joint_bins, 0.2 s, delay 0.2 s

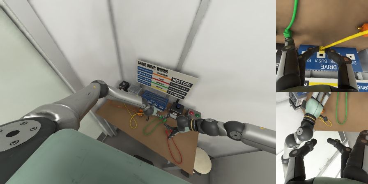R joints 88 58 -124 125 -12 2 -95, 415 -55 240, 11 77 -63, -48 -51 -71, 28, tips 0 -24 145, 23 100 131, 0 22 146, -23 100 131. L joints 63 23 -109 86 -27 -46 32, 587 49 46, 56 -10 -82, 18 98 0, 9, tips 0 14 144, 23 -84 143, 0 -12 146, -23 -78 145. Torso joints 911. Base. Camera 128 26 814, 61 23 -76, 35 -94 0

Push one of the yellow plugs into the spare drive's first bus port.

128 128 128 128 128 128 128 57 128 128 128 128 128 128 128 128 128 128 128 128 129 129 124 126 140 132 123 0 128 128 128 128 128 128 128 128 128 128 128 128 128 128 128 128
